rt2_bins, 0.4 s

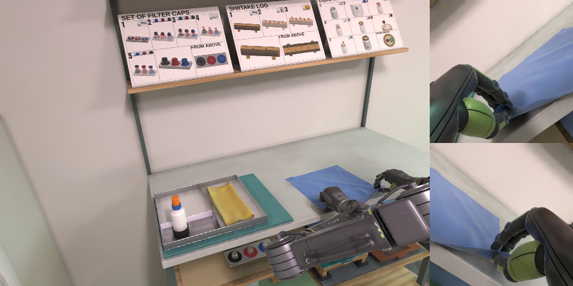R 430 -131 32, 56 3 -83, 83 5 56, 0, tips 16 41 123, 23 56 125, 6 55 125, -10 43 56, -22 42 51. L 433 108 31, 55 -10 -83, -81 15 -56, 0, tips 15 -43 122, 23 -54 125, 6 -53 124, -10 -43 56, -22 -41 51. Base. Camera -248 731 699, 88 -26 -41, -32 -94 -9

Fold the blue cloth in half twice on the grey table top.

0 146 127 151 127 138 128 255 128 128 128 128 128 128 128 128 128 128 128 128 128 128 128 146 128 151 130 138 128 255 128 127 127 128 129 128 128 128 128 128 128 128 128 128 128 128 128 128
